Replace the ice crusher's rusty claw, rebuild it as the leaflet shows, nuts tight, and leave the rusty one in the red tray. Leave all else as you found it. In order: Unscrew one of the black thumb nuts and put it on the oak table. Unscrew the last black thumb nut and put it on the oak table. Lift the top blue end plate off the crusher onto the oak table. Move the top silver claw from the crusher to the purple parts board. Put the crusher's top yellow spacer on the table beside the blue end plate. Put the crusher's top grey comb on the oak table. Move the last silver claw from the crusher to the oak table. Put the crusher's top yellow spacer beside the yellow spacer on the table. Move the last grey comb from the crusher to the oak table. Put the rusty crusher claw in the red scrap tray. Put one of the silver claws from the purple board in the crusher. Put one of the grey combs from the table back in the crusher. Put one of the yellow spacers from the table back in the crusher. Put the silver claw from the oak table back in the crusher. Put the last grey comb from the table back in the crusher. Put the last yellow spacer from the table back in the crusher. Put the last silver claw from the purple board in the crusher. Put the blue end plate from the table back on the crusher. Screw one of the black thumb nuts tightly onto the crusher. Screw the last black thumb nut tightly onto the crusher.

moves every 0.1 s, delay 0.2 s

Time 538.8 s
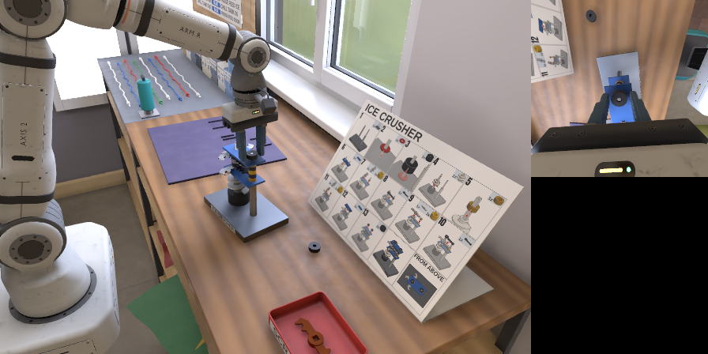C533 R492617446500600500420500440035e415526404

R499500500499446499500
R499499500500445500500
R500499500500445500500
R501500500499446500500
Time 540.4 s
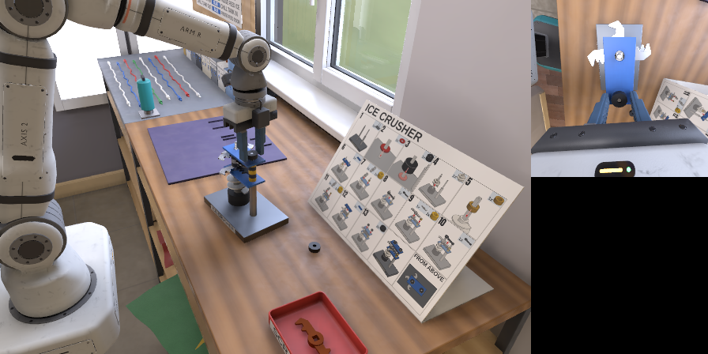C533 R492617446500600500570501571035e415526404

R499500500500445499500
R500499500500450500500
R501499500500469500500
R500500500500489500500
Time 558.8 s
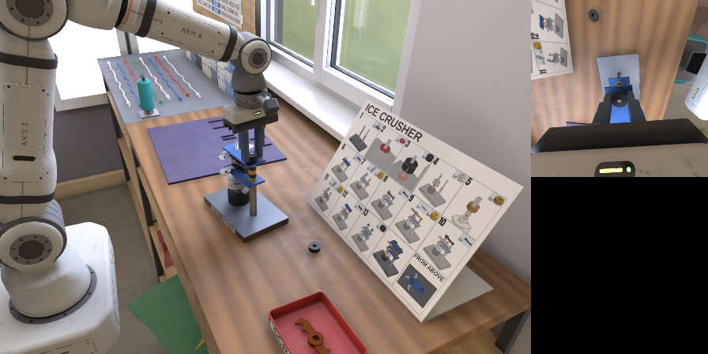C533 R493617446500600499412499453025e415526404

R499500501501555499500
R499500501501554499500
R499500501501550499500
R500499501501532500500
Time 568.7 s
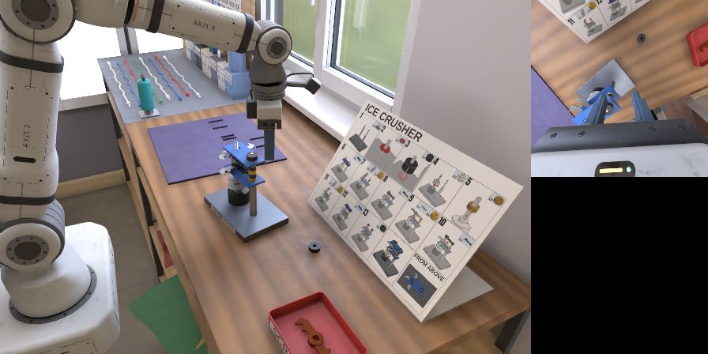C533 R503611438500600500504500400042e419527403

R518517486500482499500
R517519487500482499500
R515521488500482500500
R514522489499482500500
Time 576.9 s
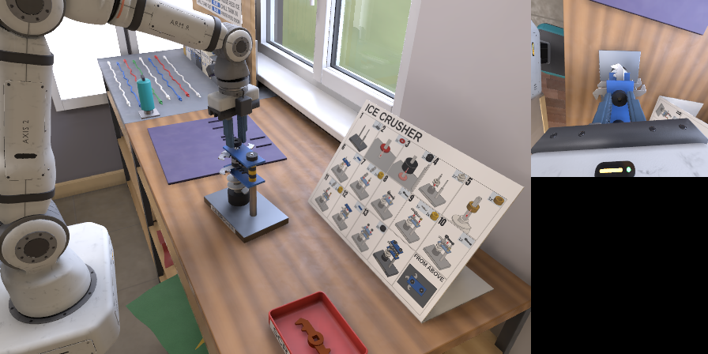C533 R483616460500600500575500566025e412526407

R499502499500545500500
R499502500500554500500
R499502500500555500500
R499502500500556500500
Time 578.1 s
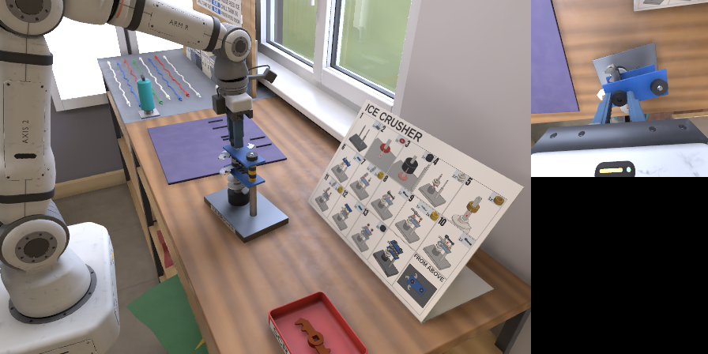C533 R483616460501600500531499405025e412526407

R499502500501556501500
R499502500501556500500
R499502500501555500500
R499502500502555500500
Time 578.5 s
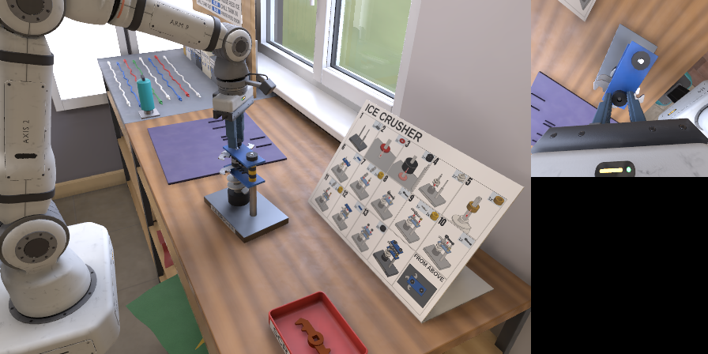C533 R483616460500600499451499413025e412526407

R499502500502555500500
R499501500501556500500
R499501500501556500500
R499501499501555500500
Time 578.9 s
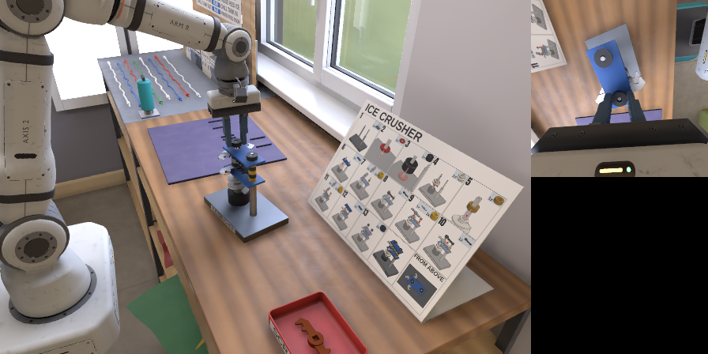C533 R483616460500600500403500476025e412526407

R499501499501551500500
R499501499500533501500
hold
hold
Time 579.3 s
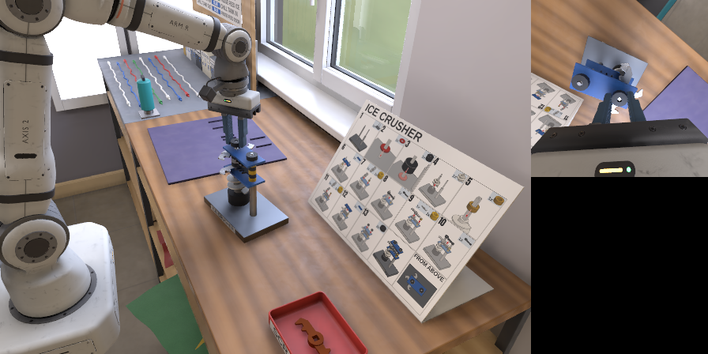C533 R483616460500600500415500553025e412526407

R499501500500501500500
hold
hold
R499501500500500501515
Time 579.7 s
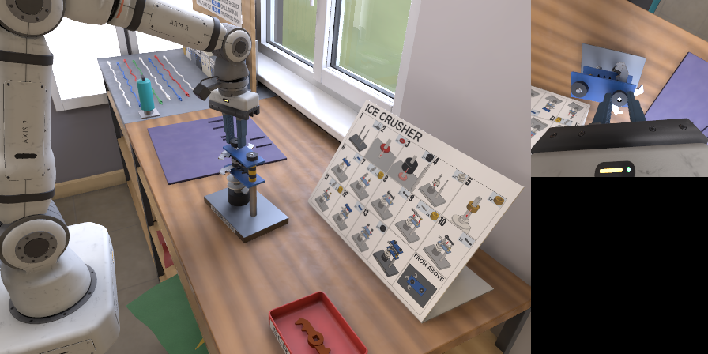C533 R483616460501600500422501562025e412526407

R499501500500500501510
hold
hold
R500500499500496500500
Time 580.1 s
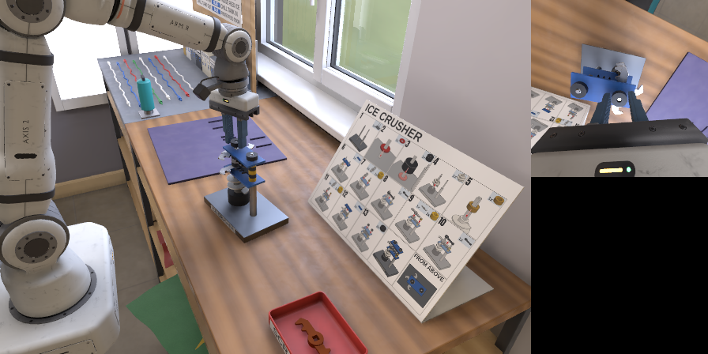C533 R483616460500600500422500562034e412526407

R500500499500477500500
R500500500500457500500
R500499500500448500500
R500499500500446499500
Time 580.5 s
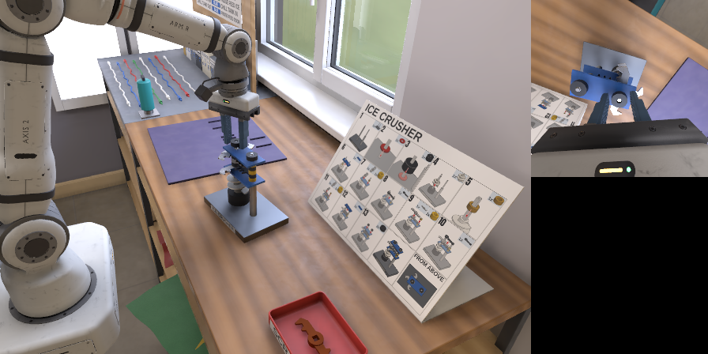C533 R483617460500600500413500550035e412526407

R500500500500445499500
R500500500499445500500
R500500500499446500500
R500500500500446500500
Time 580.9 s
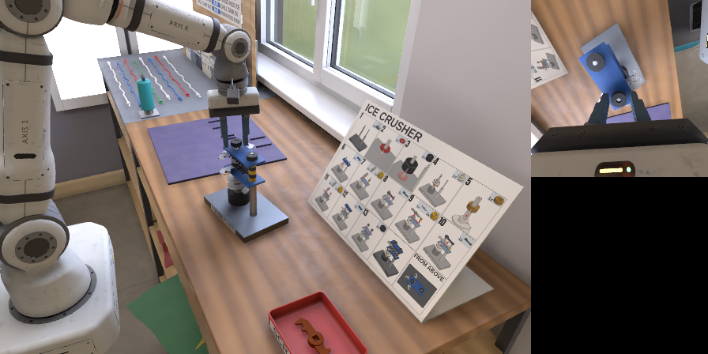C533 R482616460500600500404500472035e412526407

R500499500500445500500
R500500500500445500500
R500500500499446500500
R500500500499446499500
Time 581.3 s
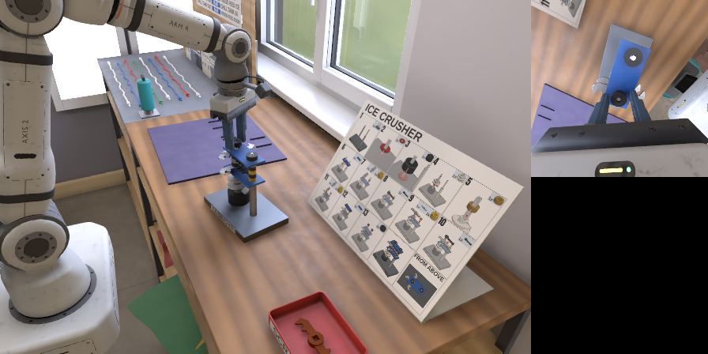C533 R483616460500600500455500411035e412526407

R500500500500445500500
R500499500500445500500
R500499500500446500500
R500500500499446499500
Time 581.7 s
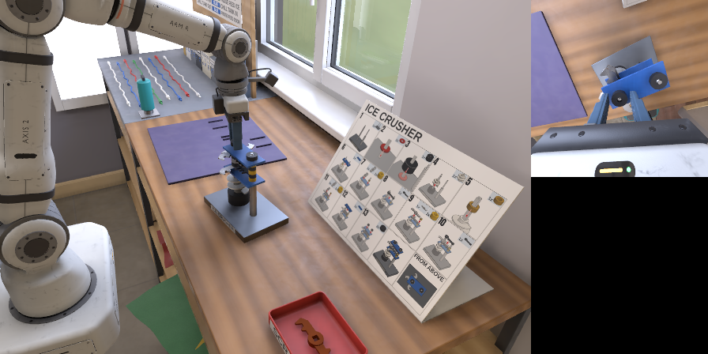C533 R483616460500600500535500406035e412526407

R500500500499446499500
R500500500500445500500
R500499500500445500500
R500500500499446500500
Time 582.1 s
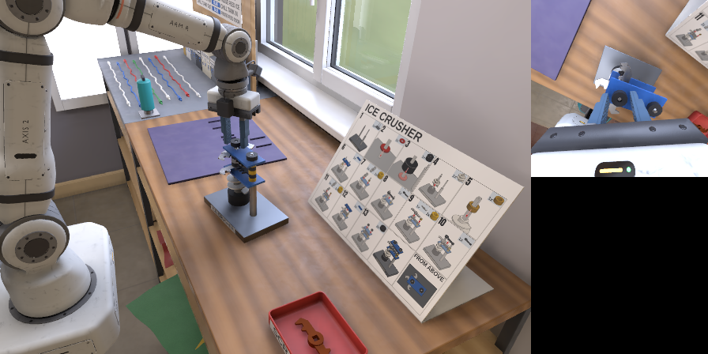C533 R483616460500600500592500461035e412526407

R499500500499446499500
R500500500500445500500
R500499499500445500500
R500500500500446500500
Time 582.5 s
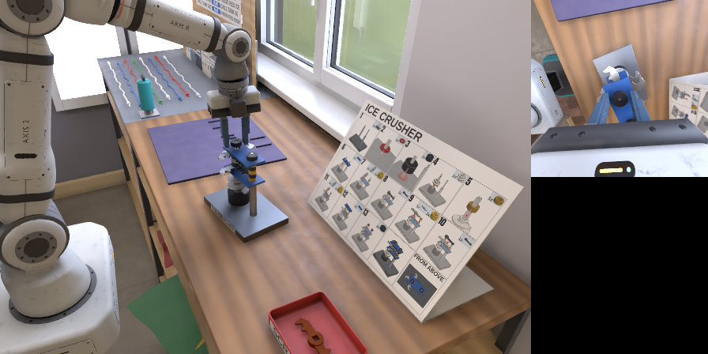C533 R483616460500600500591500541035e412526407

R499500500500446499500
R500500500500446499500
R500499500499445500500
R500499500499449500500
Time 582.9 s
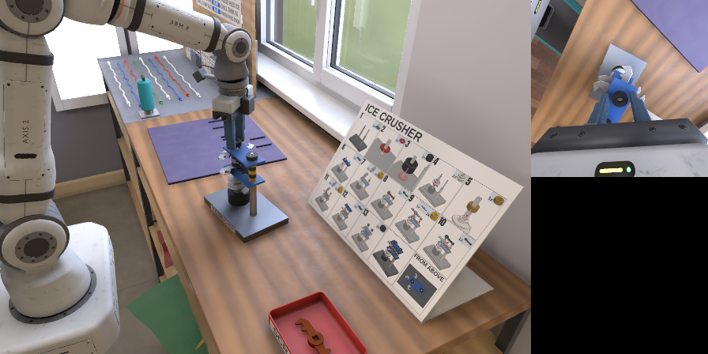C533 R482616460500600500531500595035e412526407

R500500500500468500500
hold
hold
R500500500500500500465
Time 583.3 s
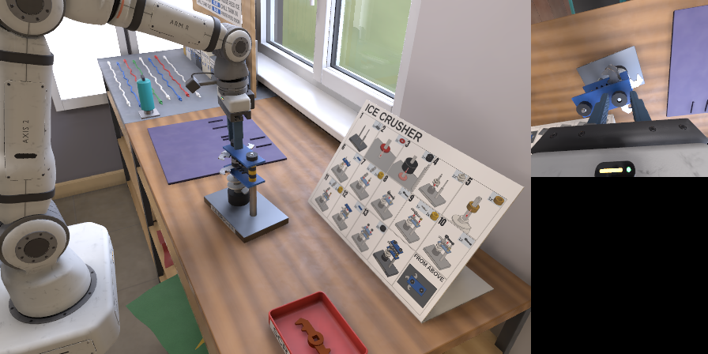C533 R482616460500600500464500593035e412526407

hold
hold
hold
hold
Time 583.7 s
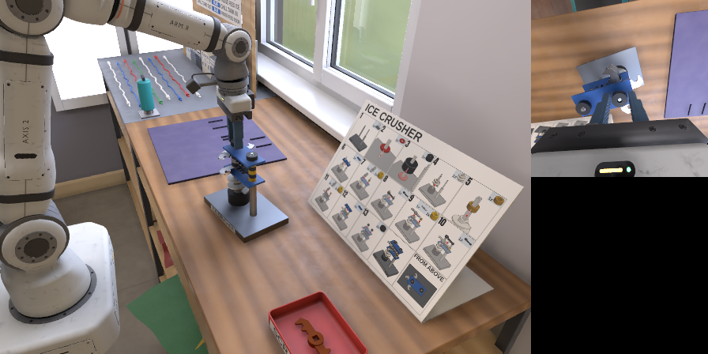C533 R483616460500600500463500593026e412526407

hold
R500500500500504500500
R500500500500523500500
R500500500500544500500
R500500500501553500500
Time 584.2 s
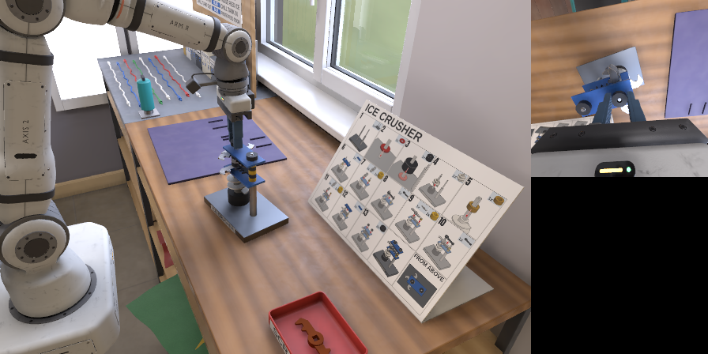C533 R483616460500600500465500594025e412526407

R500500499501554500500
R500500499501554500500
R500500499501555500500
R500500499501555500500
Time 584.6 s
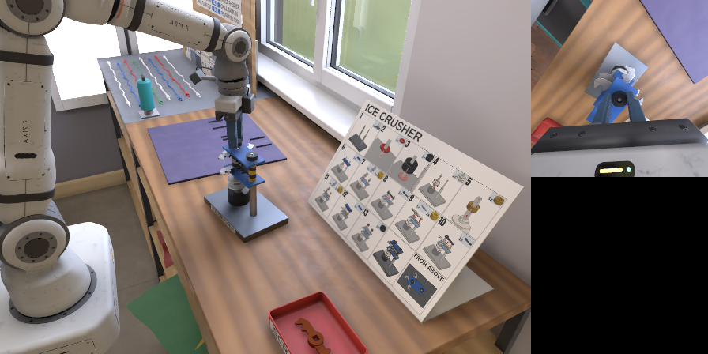C533 R483616460500600500536500593025e412526407

R500500499501554500500
R500500499501554500500
R500500498501555500500
R499500498501555500500
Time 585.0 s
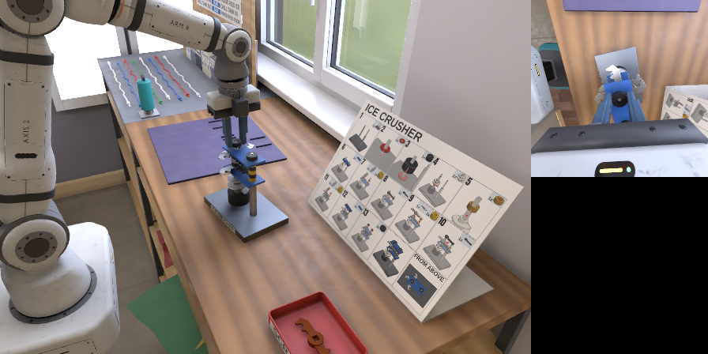C533 R483616460500600500593500537025e412526407

R499500498500555500500
R499500498500554501500
R499500498500554501500
R498500499500555501500
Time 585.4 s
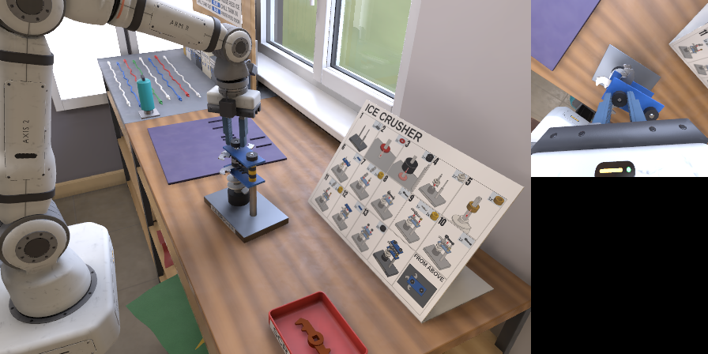C533 R483616460500600500590500457025e412526407

R498500499501555501500
R498500499501555501500
R498500499501555501500
R498500499501554501500
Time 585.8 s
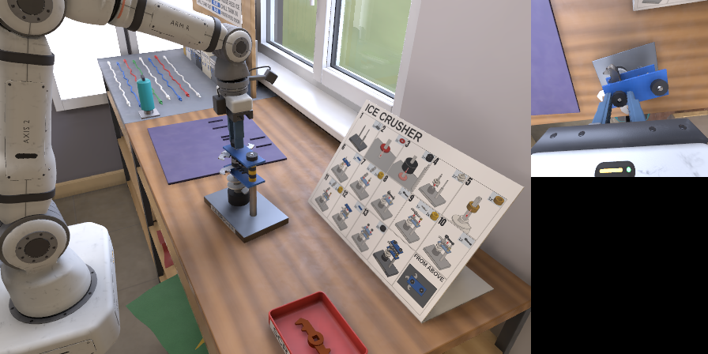C533 R483616460500600500530499405025e412526407

R498500500501554500500
R498500500501555500500
R498500500502555500500
R498500500502554500500
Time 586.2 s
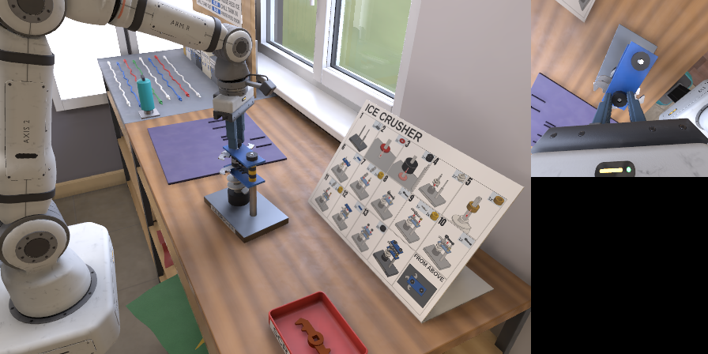C533 R483616460500600499451499413025e412526407

R499500500501554500500
R499500500501555500500
R499500500501555500500
R499500500501554500500
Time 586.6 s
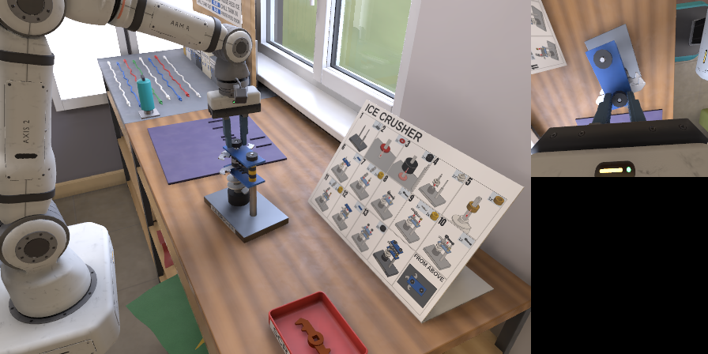C533 R483616460500600499403500477025e412526407

R499500500501550500500
R499500500501532500500
hold
hold
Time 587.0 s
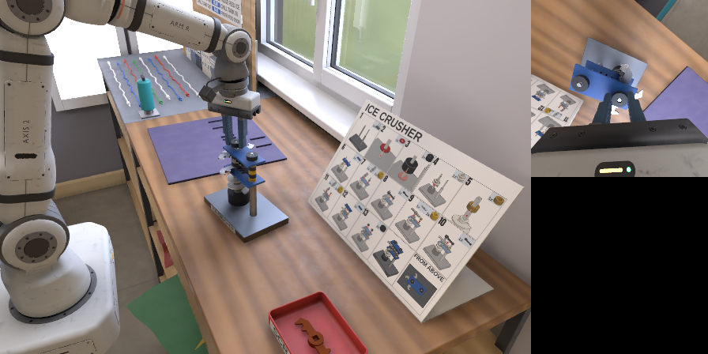C533 R483616460500600499416500554025e412526407

hold
R500500500500500500514
R500500500500500500510
hold
hold
